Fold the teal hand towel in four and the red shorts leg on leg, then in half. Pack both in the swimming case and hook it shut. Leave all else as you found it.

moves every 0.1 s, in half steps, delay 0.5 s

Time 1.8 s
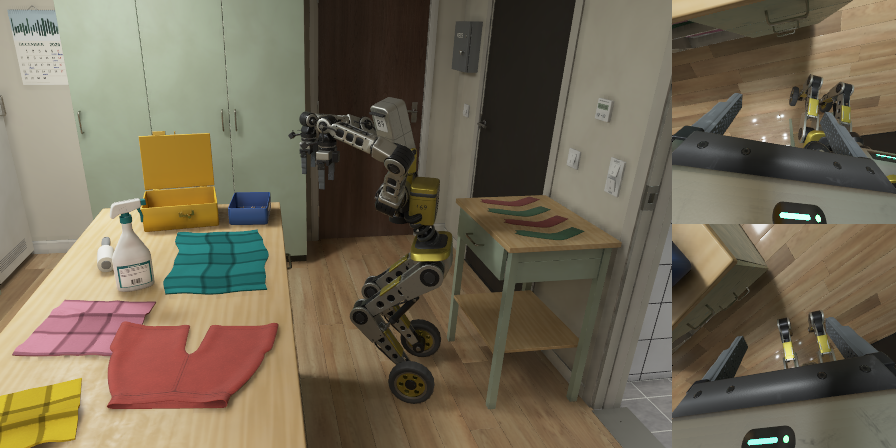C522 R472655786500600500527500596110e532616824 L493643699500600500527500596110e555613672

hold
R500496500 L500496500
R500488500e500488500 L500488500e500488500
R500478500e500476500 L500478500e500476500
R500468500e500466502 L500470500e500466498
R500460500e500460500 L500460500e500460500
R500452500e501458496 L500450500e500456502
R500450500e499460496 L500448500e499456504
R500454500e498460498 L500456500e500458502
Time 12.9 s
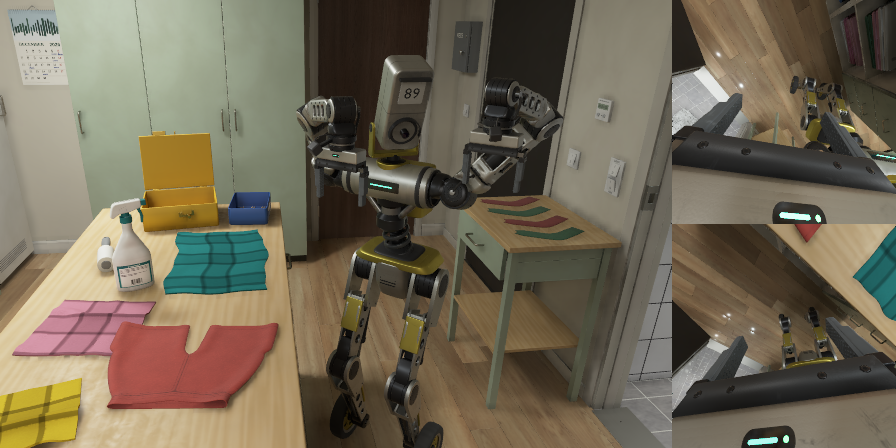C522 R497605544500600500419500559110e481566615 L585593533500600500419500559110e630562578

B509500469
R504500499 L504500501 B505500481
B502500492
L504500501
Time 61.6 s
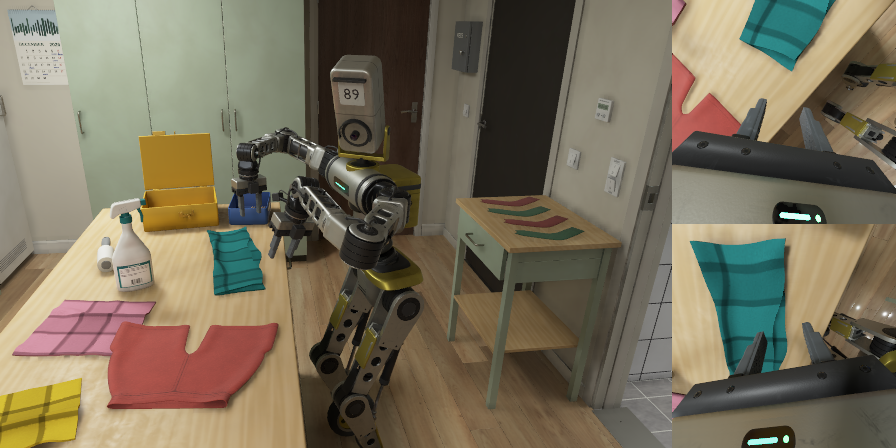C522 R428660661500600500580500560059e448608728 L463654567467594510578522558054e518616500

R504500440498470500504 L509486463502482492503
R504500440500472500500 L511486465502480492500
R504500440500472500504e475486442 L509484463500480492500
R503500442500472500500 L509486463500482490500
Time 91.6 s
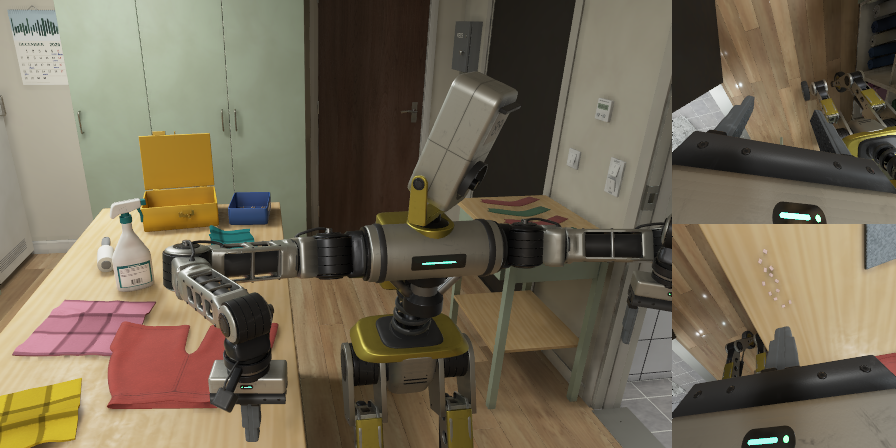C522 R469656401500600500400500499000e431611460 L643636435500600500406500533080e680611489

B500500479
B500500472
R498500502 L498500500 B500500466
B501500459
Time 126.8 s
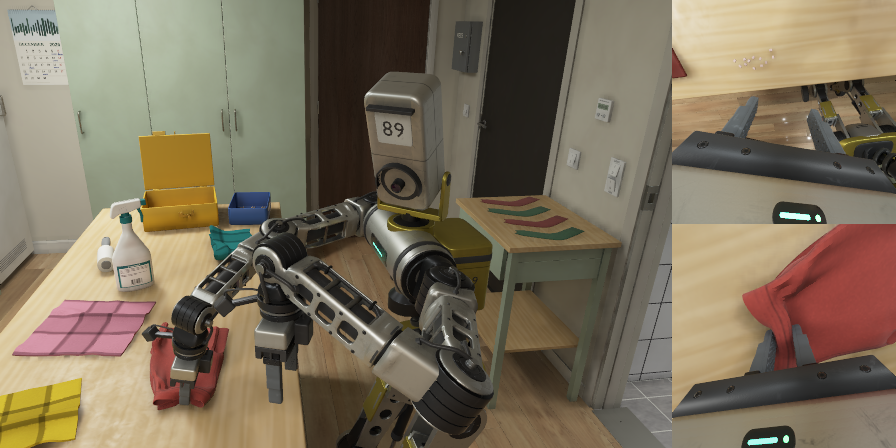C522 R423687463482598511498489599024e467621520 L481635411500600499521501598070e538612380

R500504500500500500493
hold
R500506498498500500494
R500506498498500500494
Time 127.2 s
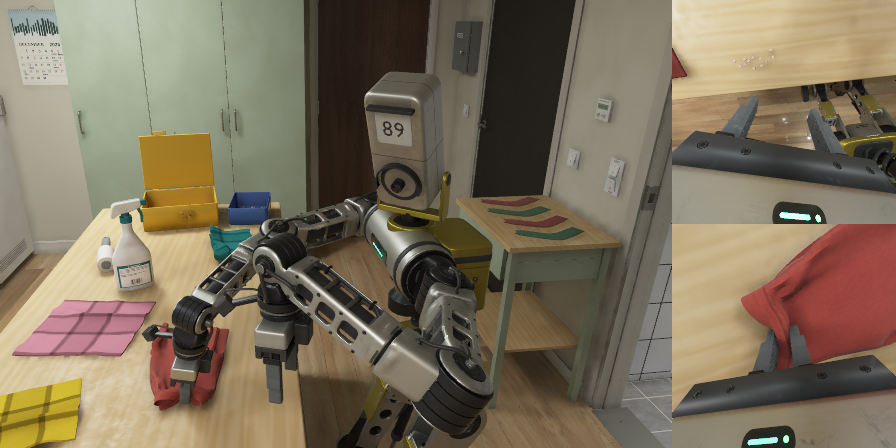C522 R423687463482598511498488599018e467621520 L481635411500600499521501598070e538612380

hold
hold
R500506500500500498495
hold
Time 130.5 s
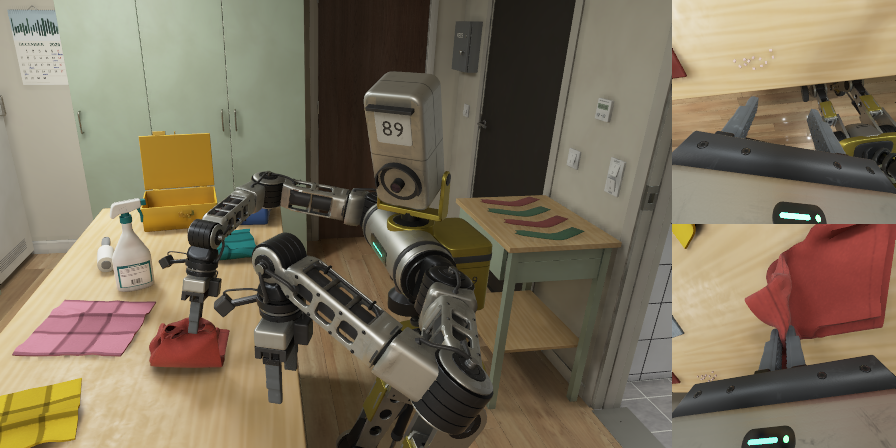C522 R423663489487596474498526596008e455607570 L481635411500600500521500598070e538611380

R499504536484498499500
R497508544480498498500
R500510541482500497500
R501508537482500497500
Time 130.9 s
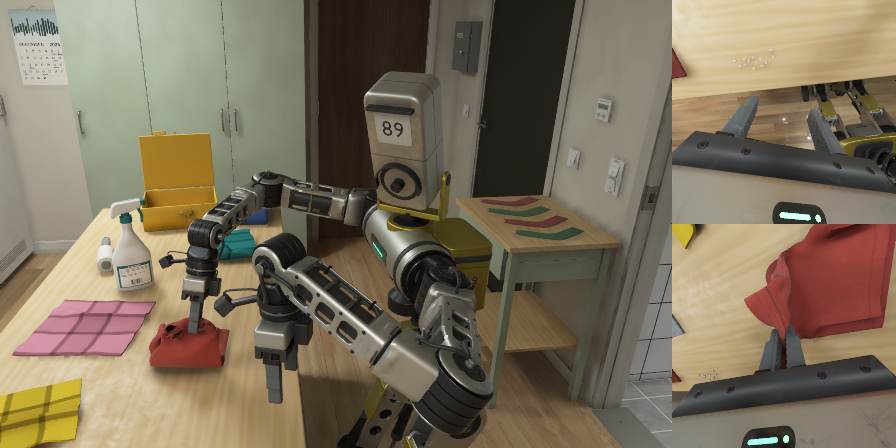C522 R423663489487596474498526597008e455607570 L481635411500600500521500598070e538611380

R499510535484498497500
R500512533484498497500
R500512531484500497500
R499512528484500499500
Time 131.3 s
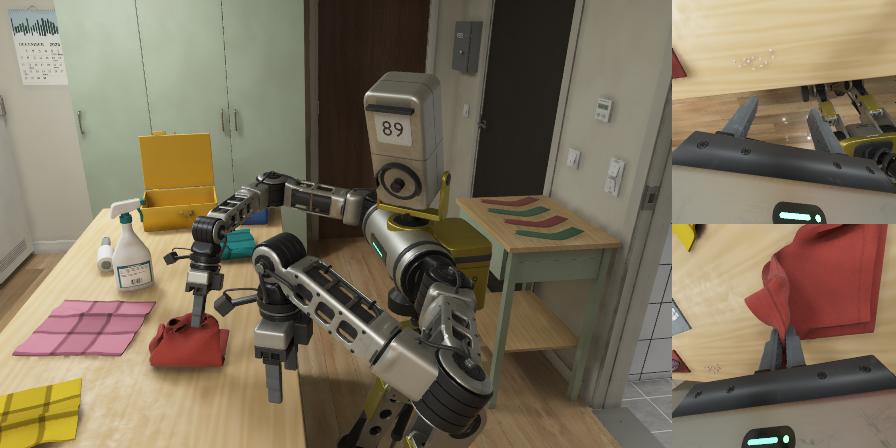C522 R422665497488592462498538592008e458612584 L481635411500600500521500598070e538611380

R499514526484498499500
R499516524486498497500
R500516522486500497500
R500520520486500499500
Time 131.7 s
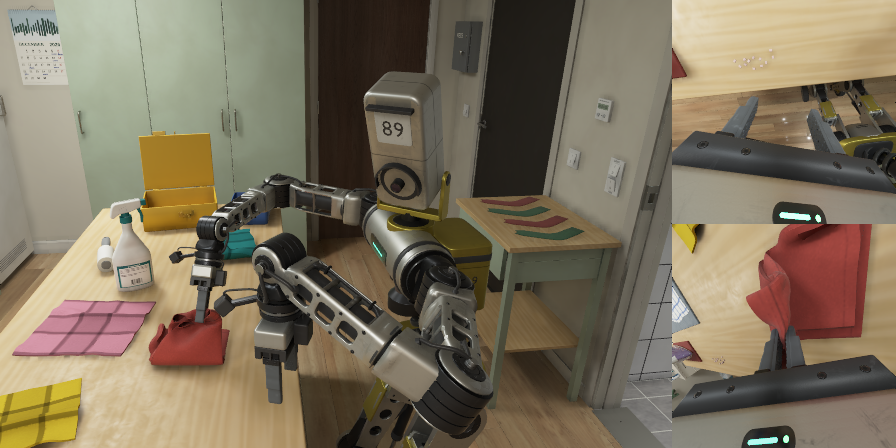C522 R422667505490587451498549587008e462617595 L481635411500600500521500598070e538611380

R500522520486500499500
R500522518486498499500
R501520515488498500500
R500512508
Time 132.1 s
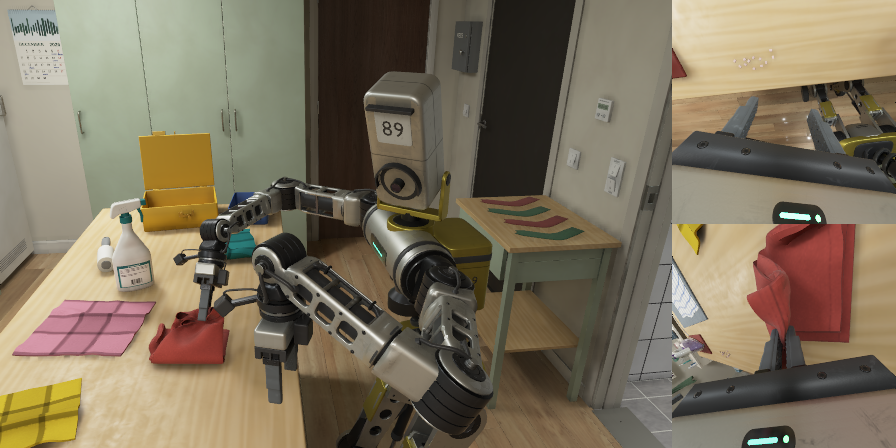C522 R422671510492581442499558581008e466622602 L481635411500600500521500598070e538611380

hold
R500500500
hold
hold
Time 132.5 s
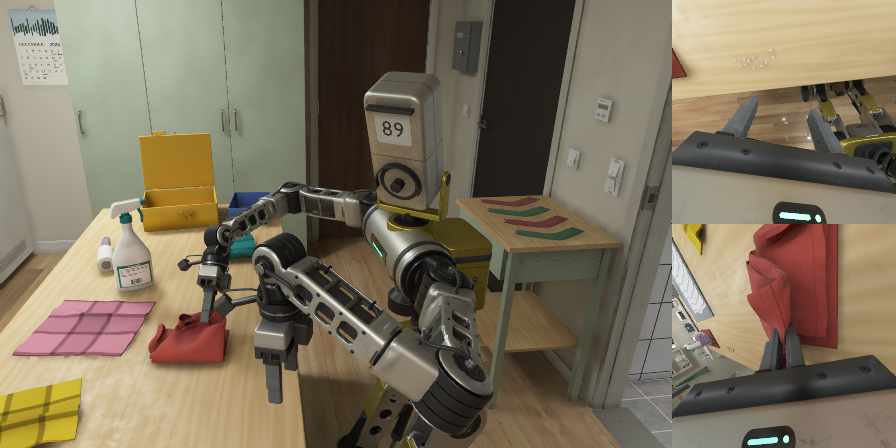C522 R422675514493575434498566575007e470627607 L481635411500600500521500598070e538611380

R500506510514500501510e493480495
R500510522528500501528 Le502494500
R499508528533500500500
R499508528531500500517
R499506528531500500500
R499504528528500501518
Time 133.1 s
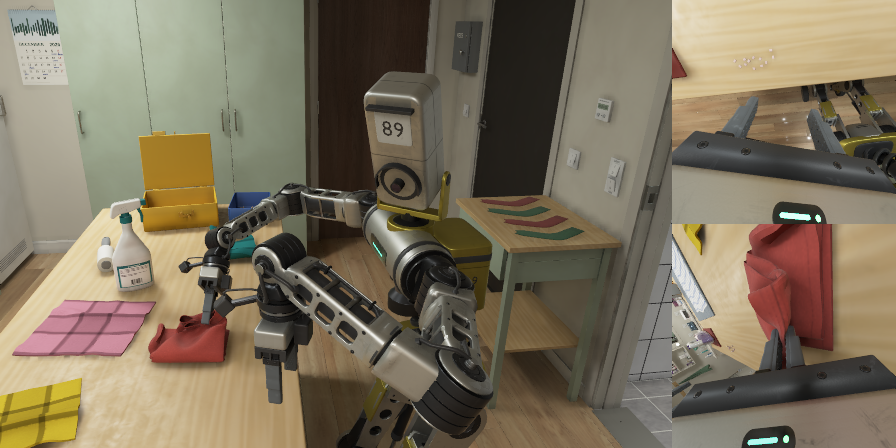C522 R422676515493575435498565576007e470625607 L481635411500600499521501598070e538612380

R499504526526500501500
R499502526526500501500
R499500526524500501500
R499500528524500501500
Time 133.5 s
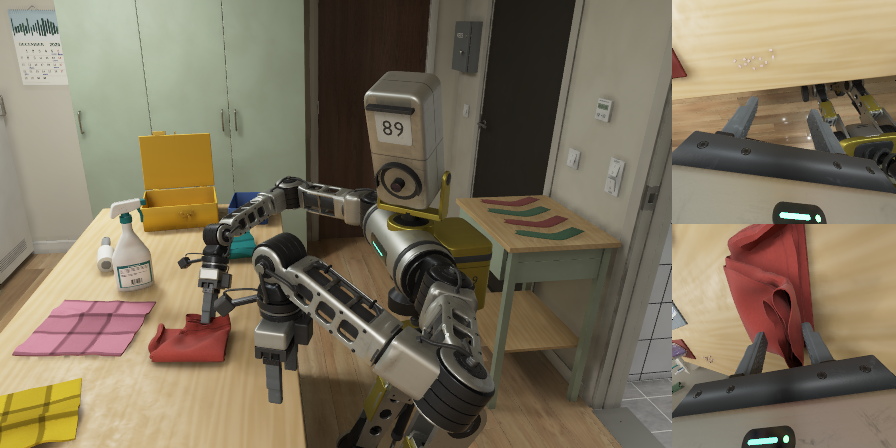C522 R422678521493589454498546589052e467619604 L481635411500600499521501598070e538611380

R500498533524500501500
R500496533524500501500
R501496529520500500500
R499494526518502500500
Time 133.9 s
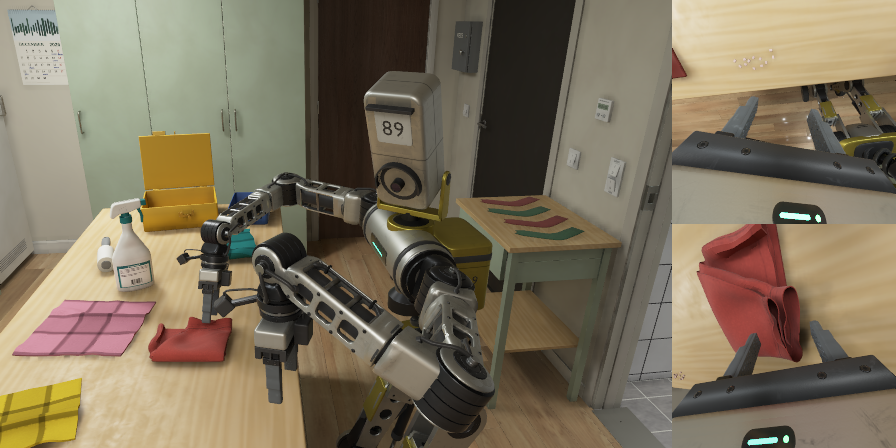C522 R422679527492596473497527596070e465616601 L481635411500600499521500598070e538611380

R498492520515502499500
R500490512508500500500
R499488504
R500484498
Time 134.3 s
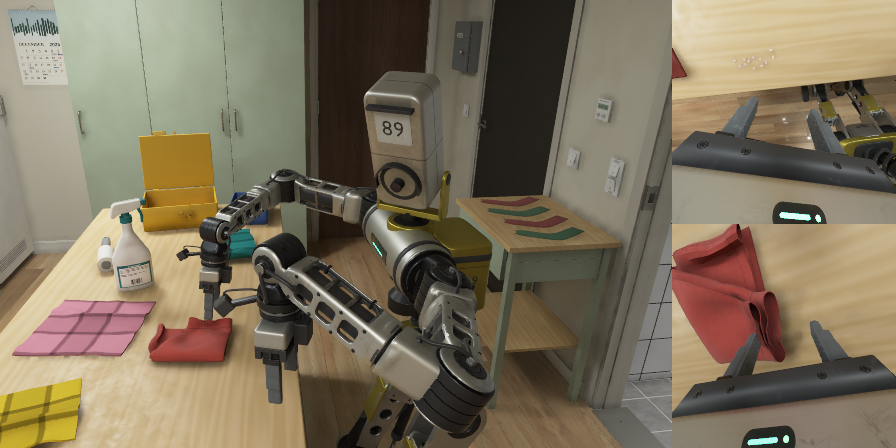C522 R422678534491599491497509600070e464613599 L481635411500600499521500598070e538611380

R499478494
R498472489
R497464485
R498458481502500500500
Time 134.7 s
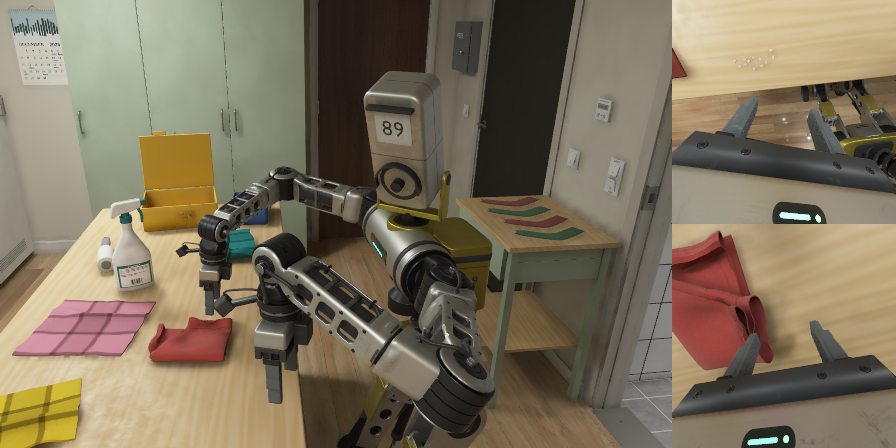C522 R422676537491600499498500600070e464611598 L481635411500600500521500598070e538611380

R496454477
R496450471
R496446467
R497446465
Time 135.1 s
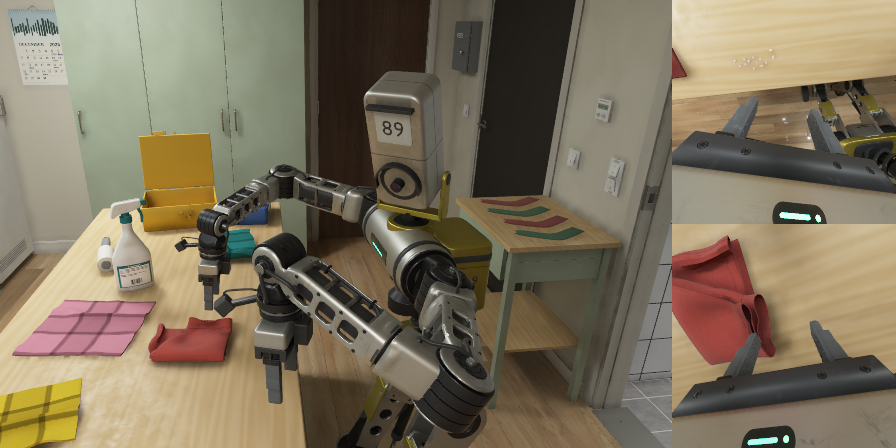C522 R421671536492600499498500600070e464609597 L481635411500600499521500598070e538611380

R498468477
hold
R500500500
hold
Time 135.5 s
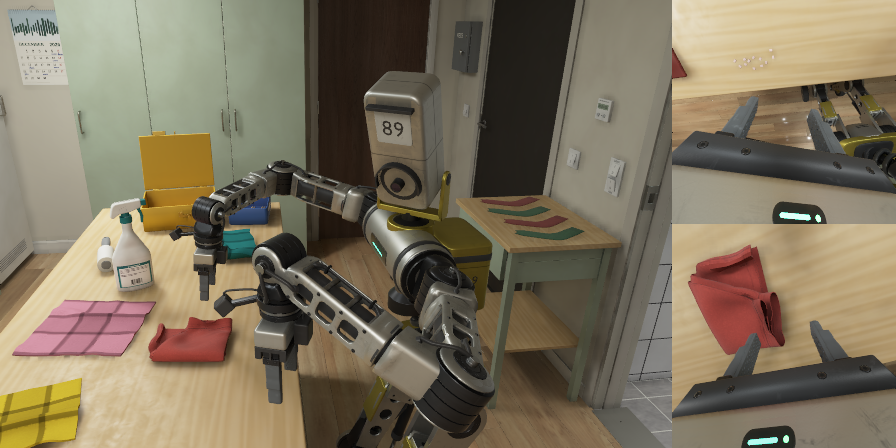C522 R420660530491600500498500600070e462604591 L481635411500600499521501598070e538611380

R501502496
R497510473502500498500
R494518448505500495497
R494522438505500493500
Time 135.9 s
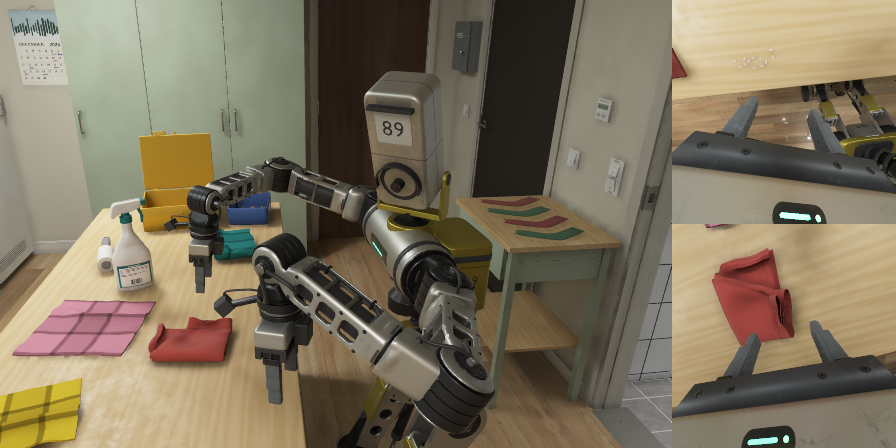C522 R420654526491600500498500600070e461602588 L481635411500600499521501598070e538611380

R495522440505500495500e485500432
R496522446505502497500
R496520448505502497500
R497522453503500496500
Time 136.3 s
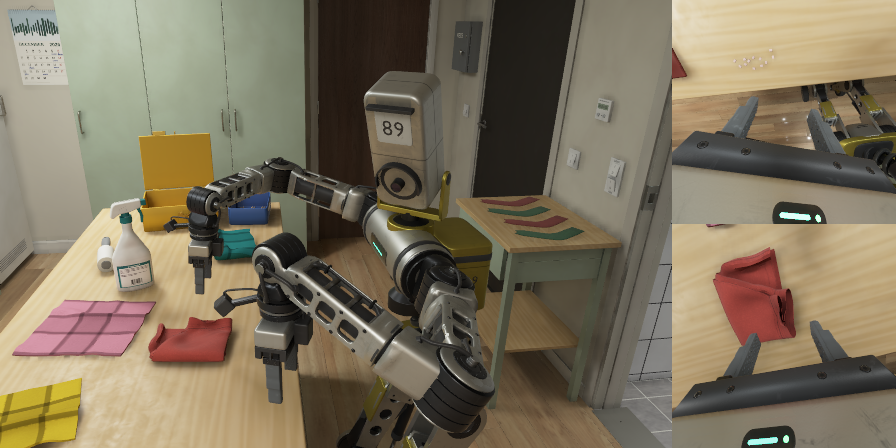C522 R420656522492600501498499600069e459603582 L481635411500600499521501598070e538611380

R498524459503500496496
R496524467503500496500
R497524473502500498500
R498524479
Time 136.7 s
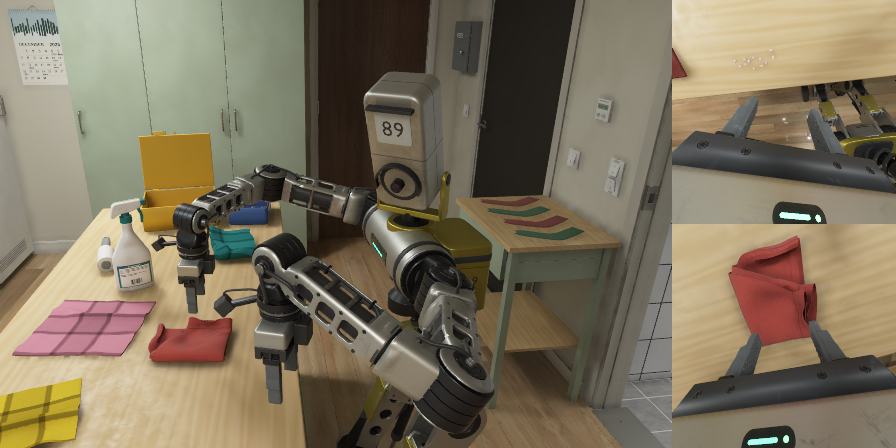C522 R419660509497600506499494600067e456604567 L481635411500600499521501598070e538611380

R499522485500500500500
R499524494
R499526496
R498526498
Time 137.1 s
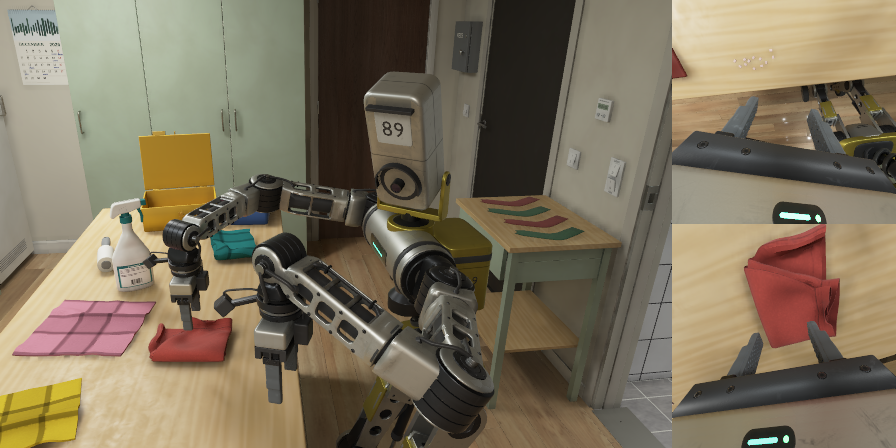C522 R418666501500600508499492600063e455607557 L481635411500600499521501598070e538611380

R498526498
R500526498
R500526498
R500524500
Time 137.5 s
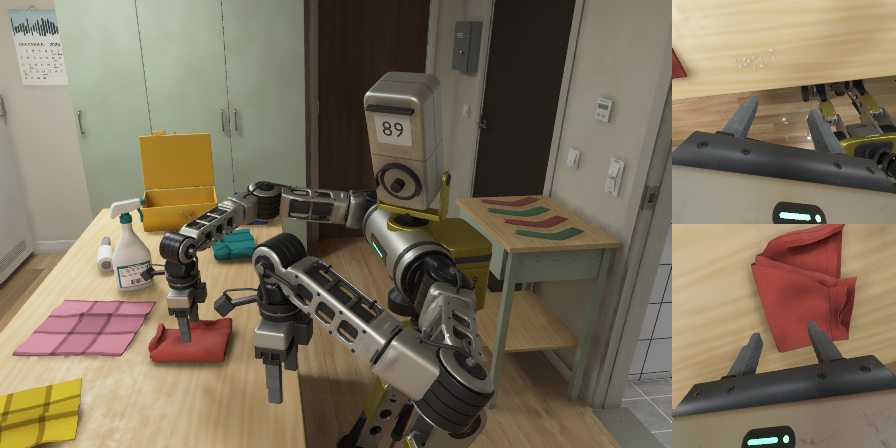C522 R418671498500600509499491600063e455610555 L481635411500600499521501598070e538611380

R500522500
R500520500
R500518500
R500518500
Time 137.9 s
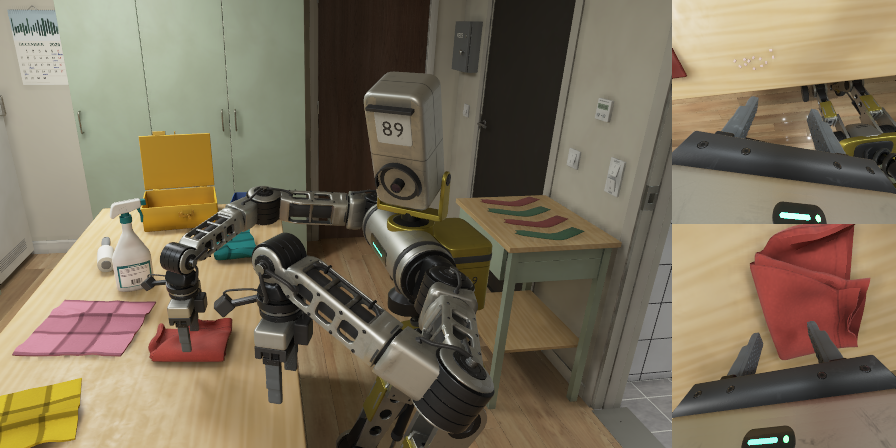C522 R418677497500600508499492600063e455613554 L481635411500600500521500598070e538611380

R500518500
R500516500
R500512498
R500512498
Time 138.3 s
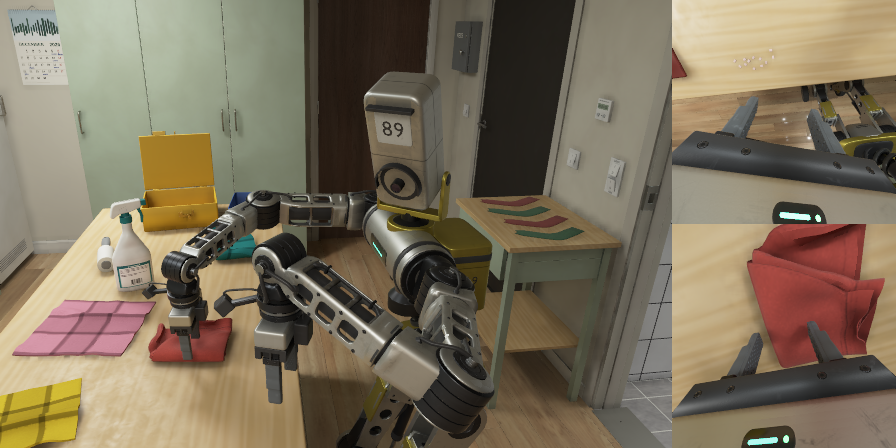C522 R418682497500600509499491600063e454616554 L481635411500600500521500598070e538611380

R500512500
hold
hold
R500504500
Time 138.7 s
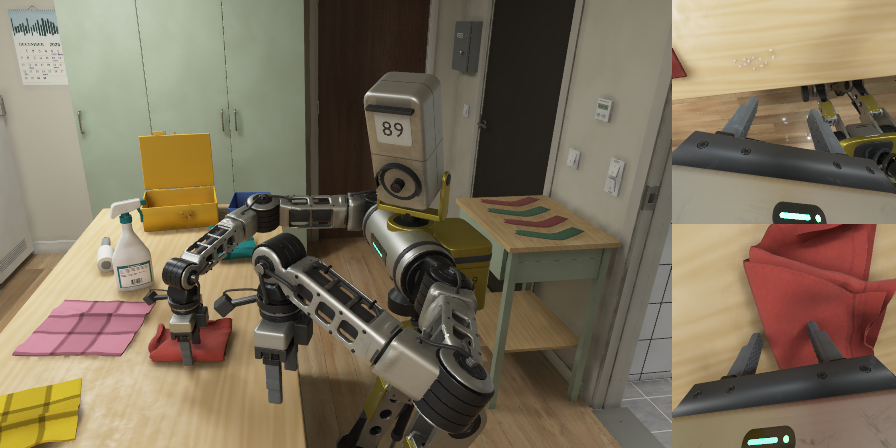C522 R418685497500600509499491600063e454618553 L481635411500600500521500598070e538611380

R500504500500500500493
hold
R500504500500500500492
R500504500502500498500
R500504498502500498490
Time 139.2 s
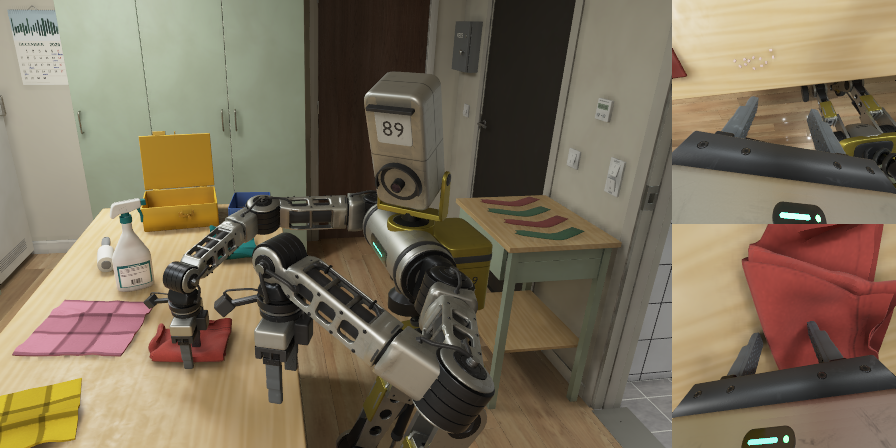C522 R418687497500600509499491600063e454618553 L481635411500600500521500598070e538611380

R500504498502500500490
R500504500502500500496
R500504500504500499500
R500506498504500499493
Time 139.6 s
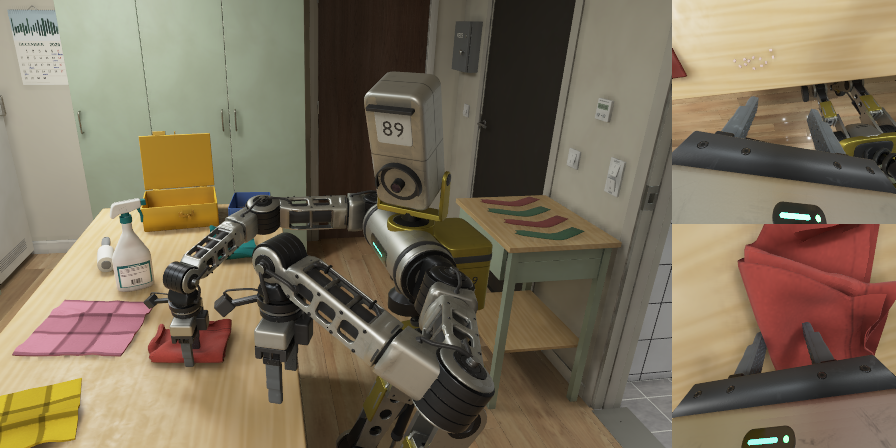C522 R418687498500600510499490600050e455618552 L481635411500600499521501598070e538611380

hold
hold
R500504500500500500493
hold
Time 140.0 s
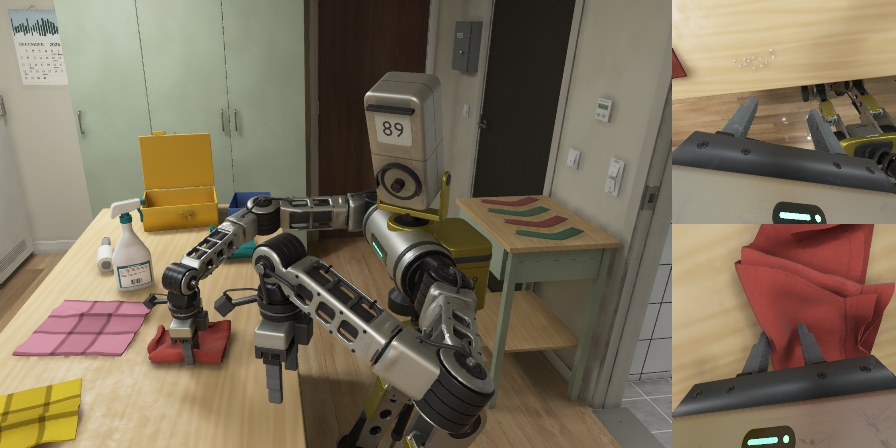C522 R418687498500599512499488599037e455618551 L481635411500600499521501598070e538611380

hold
R500506500498500500492
hold
R502506498500500500492
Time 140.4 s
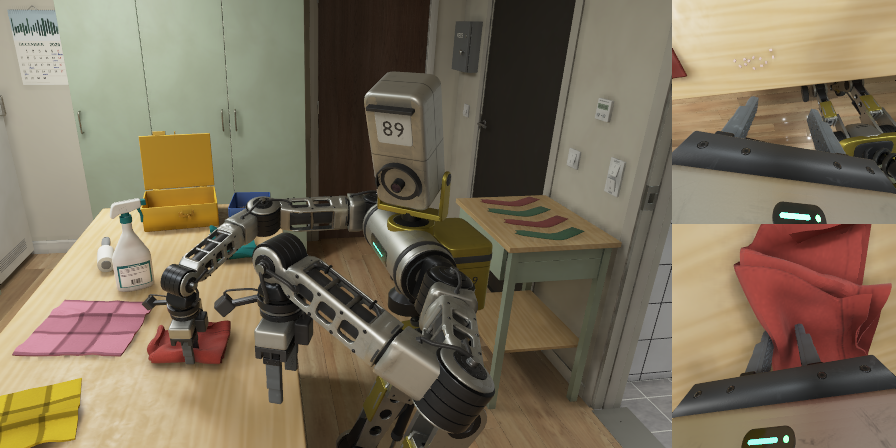C522 R418686497500599514499486599025e455618550 L481635411500600499521501598070e538611380

hold
R500510500498498498493
hold
R502512498498500498494
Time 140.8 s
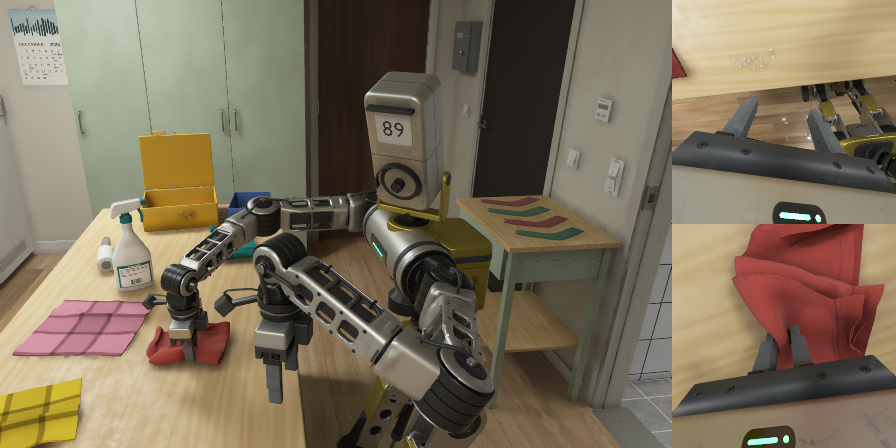C522 R418686497499599514499486599019e455618550 L481635411500600499521501598070e538611380

R502512498500500500494
R500512498498500500494
hold
R500512498498500498500
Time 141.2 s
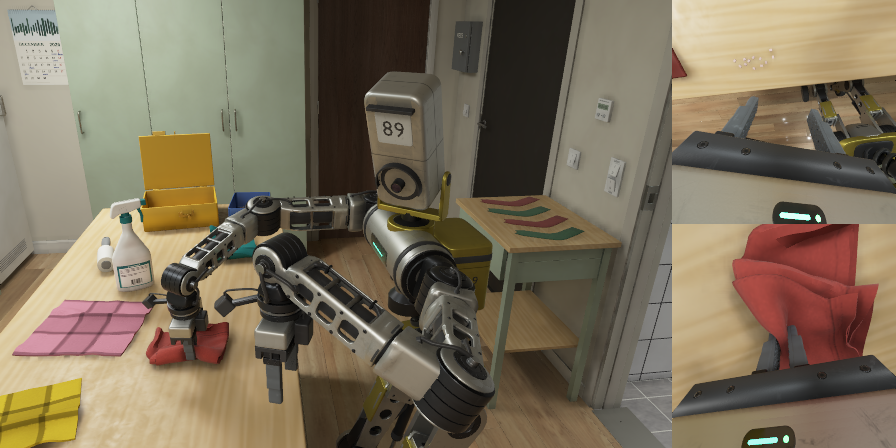C522 R417686498499599514499486599012e455618550 L481635411500600499521501598070e538611380

hold
hold
R502502500504500499500
R502492502508500500500
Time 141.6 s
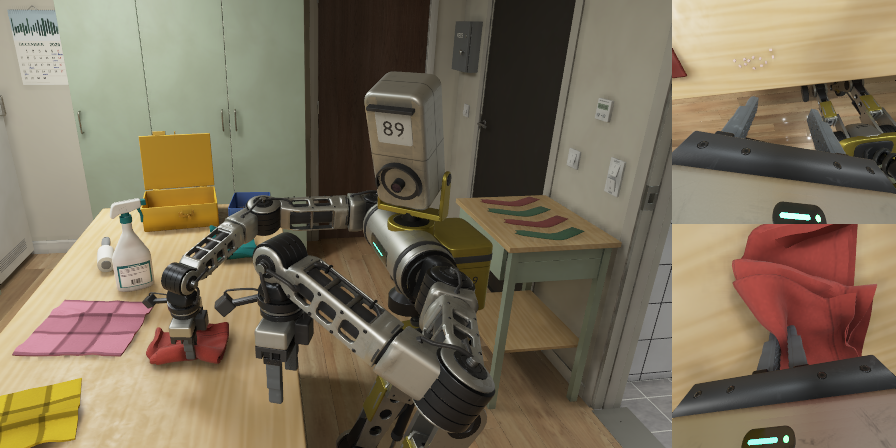C522 R417685498499599514499486599011e455618550 L481635411500600499521501598070e538611380

R502486502510500500500
R501478504513500498500
R501472506513500498500
R501472506512500500500
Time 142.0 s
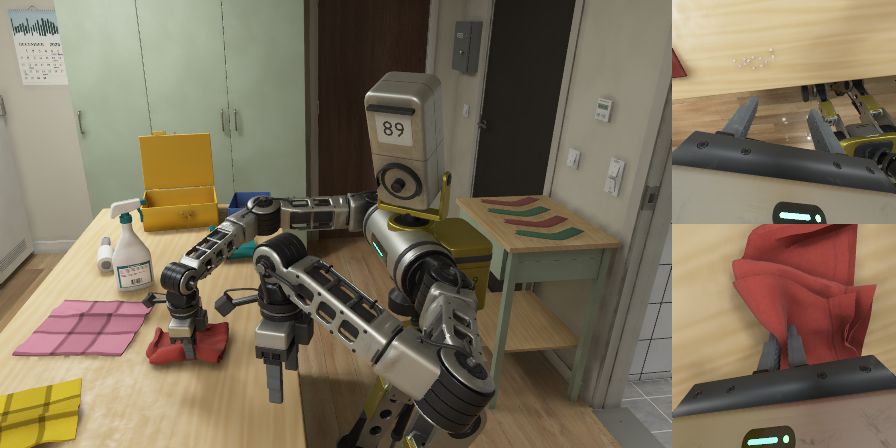C522 R417685498500599515499485599011e455617549 L481635411500600499521501598070e538611380

R500472508512498500500
R500470510512498500500
R502468509510500500500
R502468509510502500500
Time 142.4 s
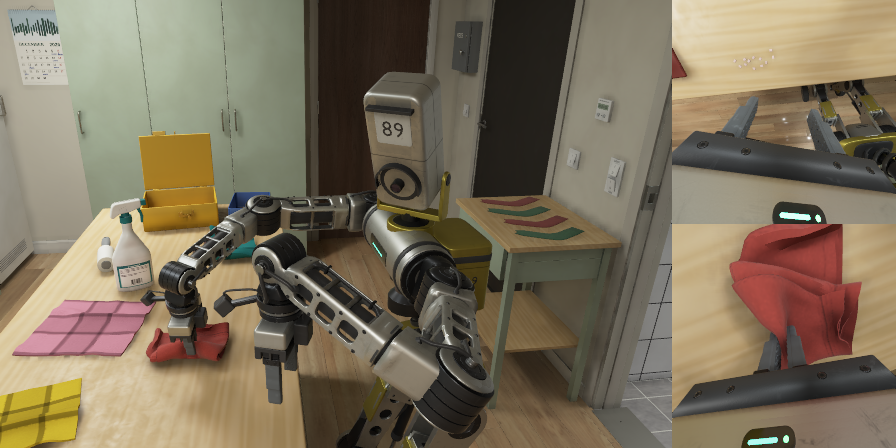C522 R418681498500597523499477597010e456615545 L481635411500600499521500598070e538611380

R502468511510500500500
R504468511510500500500
R506466511508500500500
R508466512508500500500
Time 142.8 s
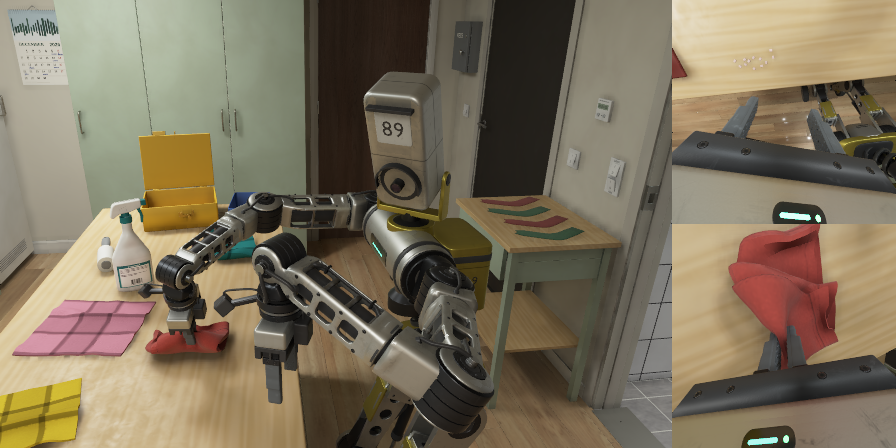C522 R418675500500595531498469595010e457612543 L481635411500600499521500598070e538611380

R509464514508500500500
R511462514508500500500
R513462515508500500500e507468507
R513462517508500502500e509456506
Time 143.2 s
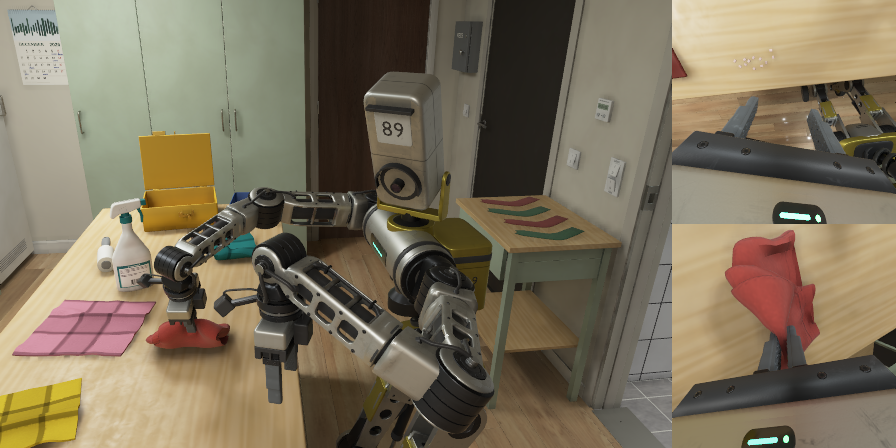C522 R419668502500593538499462593010e457608542 L481635411500600499521500598070e538611380

R515460517508500502500e511456508
R517460518506500499500e511458508
R517458518506500499500e512462511
R519458520506500499500e512462511
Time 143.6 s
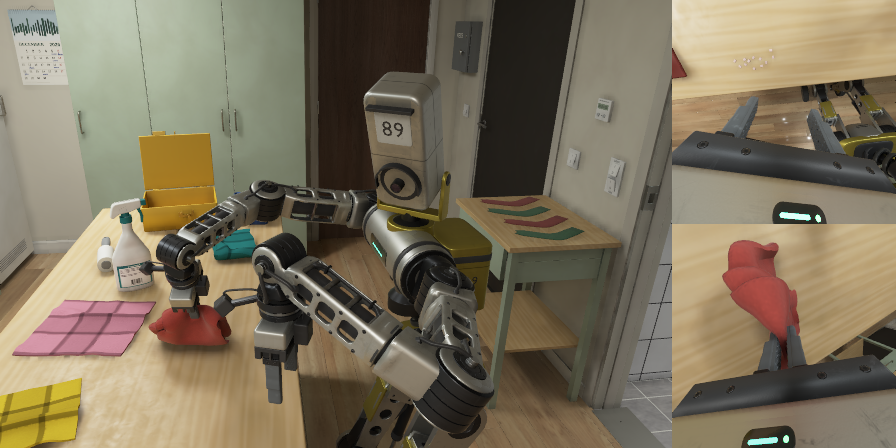C522 R421660505500591542498458591010e458603544 L481635411500600500521500598070e538611380

R519458520506502499500e516458511
R519458518506502499500e514466511
R512474512e508482510
hold
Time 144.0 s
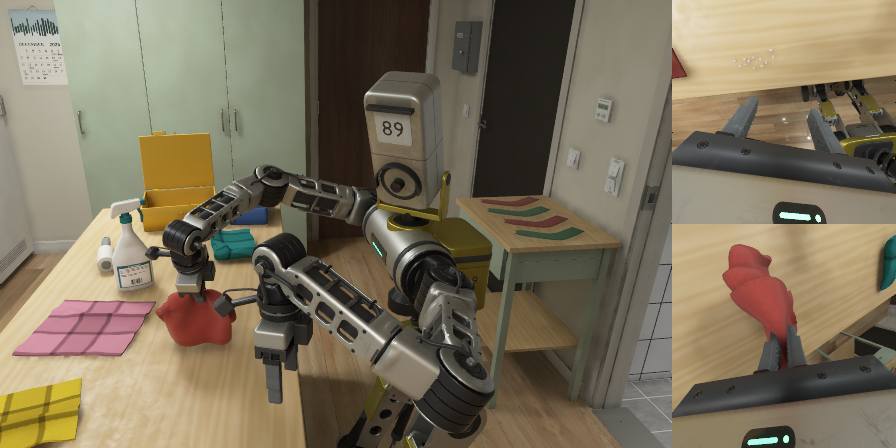C522 R424651509499588547499453588010e460593546 L481635411500600500521500598070e538611380

hold
hold
hold
hold
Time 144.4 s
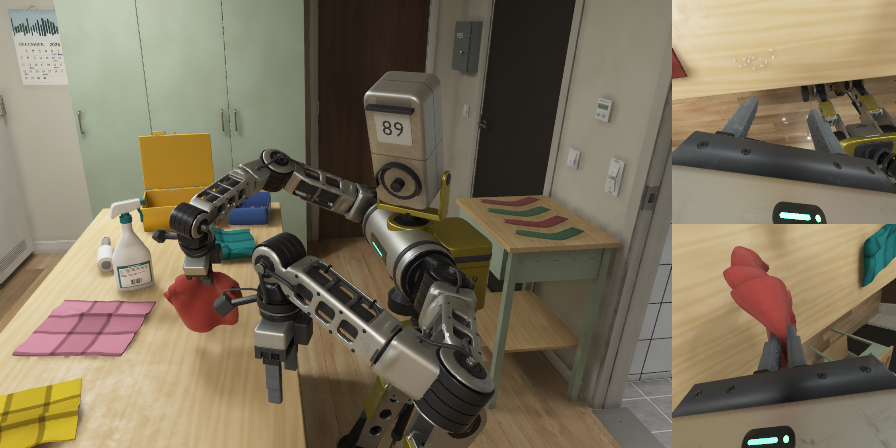C522 R428642513500587550499450587010e463586549 L481635411500600499521500598070e538611380

hold
hold
hold
hold
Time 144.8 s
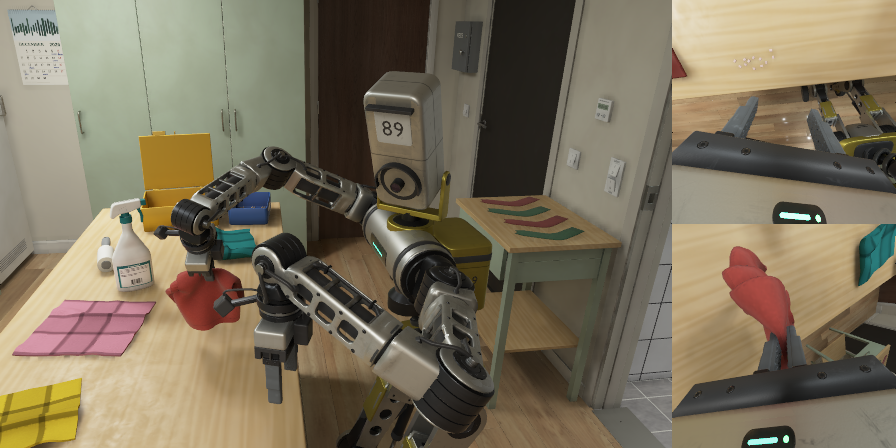C522 R428642514500587550499450587010e463586549 L481635411500600500521500598070e538611380

hold
hold
hold
hold
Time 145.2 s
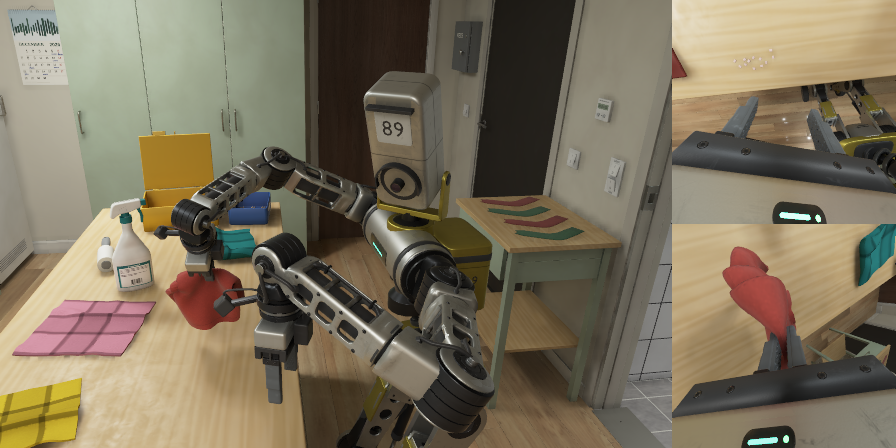C522 R428642514500587550499450587010e463586549 L481635411500600499521500598070e538611380

hold
hold
R500496500500500502500
R501486506497498506500
R501476515496498509500
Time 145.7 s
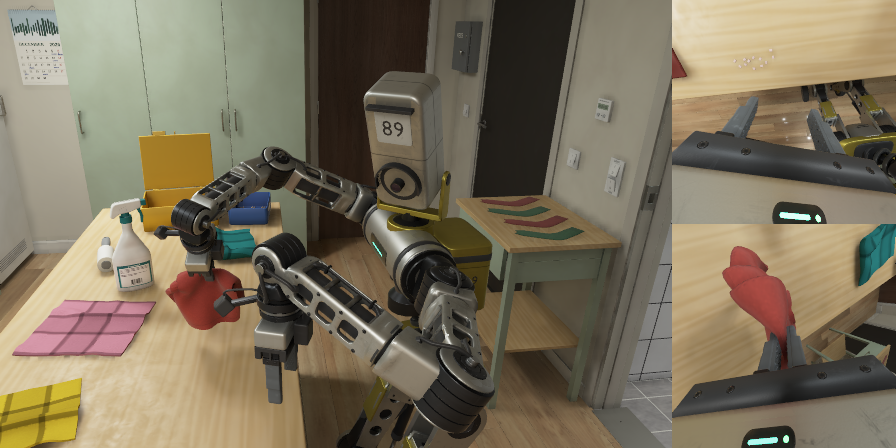C522 R428642514500587550499450587010e463586549 L481635411500600500521500598070e538611380

R500472518496500511500
R501472516493500513500
R501472516493498513500
R500470518496500511500
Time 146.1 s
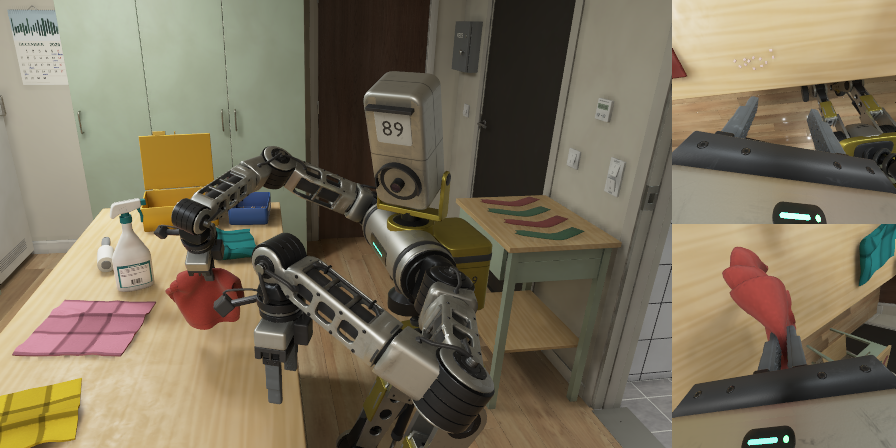C522 R428641514498587549499451587010e463585550 L481635411500600500521500598070e538611380

R500470518496500511500
R501474515494500511500
R500484508497500507500
R499494504
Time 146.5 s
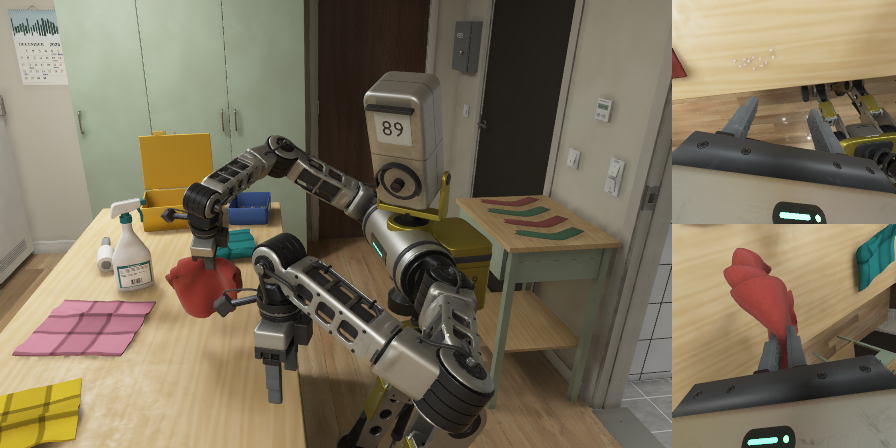C522 R428635518489589545503455589010e465580558 L481635411500600500521500598070e538611380

hold
hold
hold
hold
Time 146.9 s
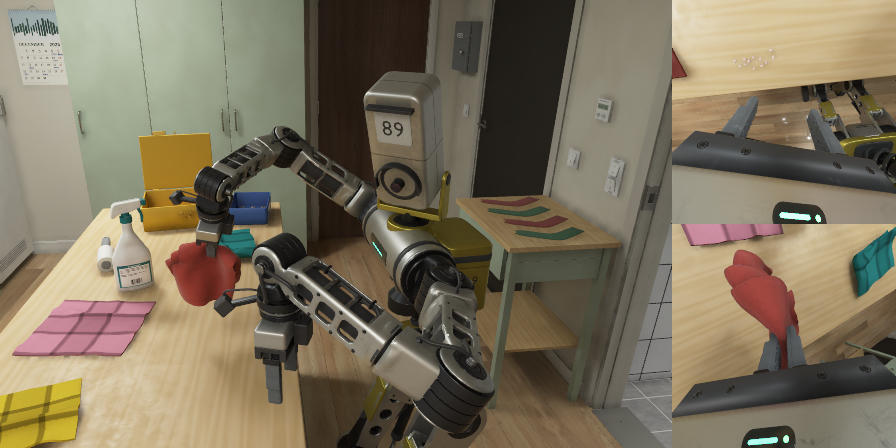C522 R429629521482589541506459591010e468576564 L481635411500600500521500598070e538611380

hold
B500500501
B500500506
B500500513
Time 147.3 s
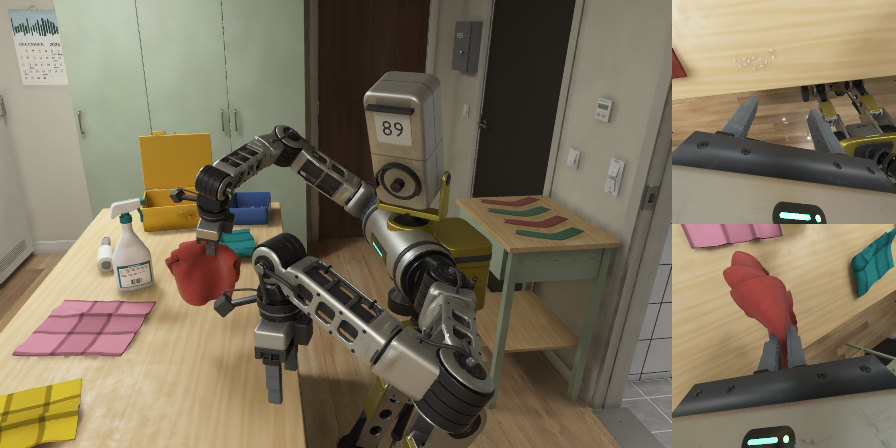C522 R428629521482589541506459591010e468576564 L481635411500600499521500598070e538611380

B500500521
B500500528
R500498498 L502500498 B500500534
B500500540
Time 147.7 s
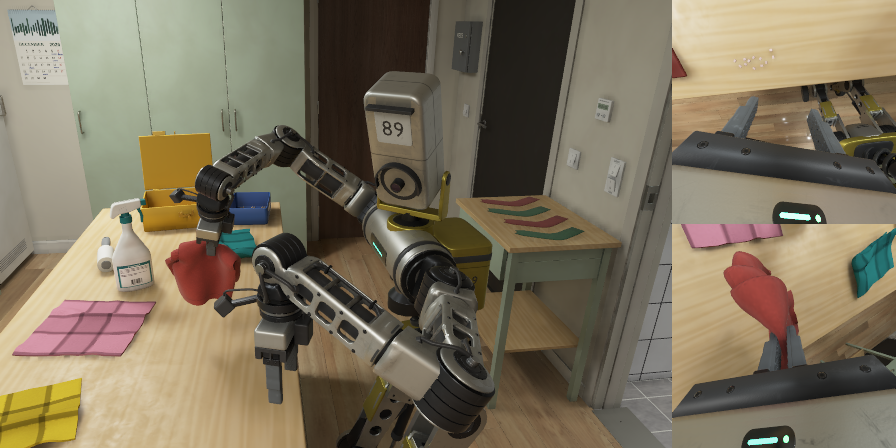C522 R428629520482589541506459591010e467576563 L481635411500600499520501598070e539611380

R500500498500498500500 B500500547
B500500553
B500500558
B500500562
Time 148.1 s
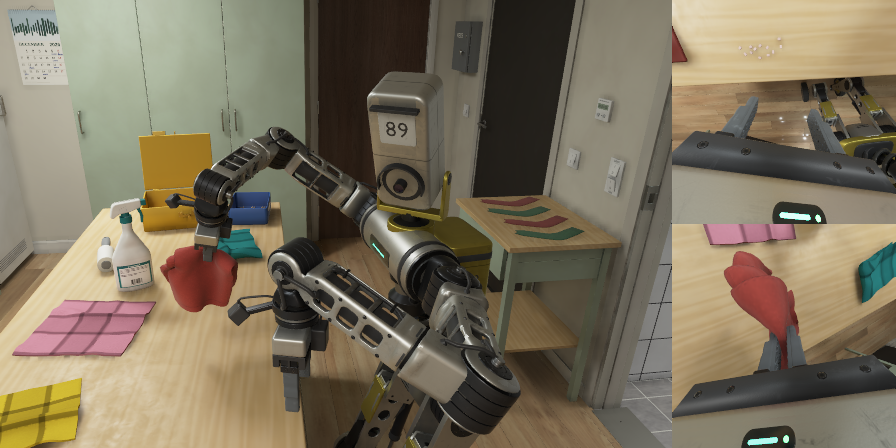C522 R428629510479589540498459591010e463576556 L490635405500600499512501599070e550611379

B500500567
L502500500 B500500571
R502498498 B500500575
B500500577
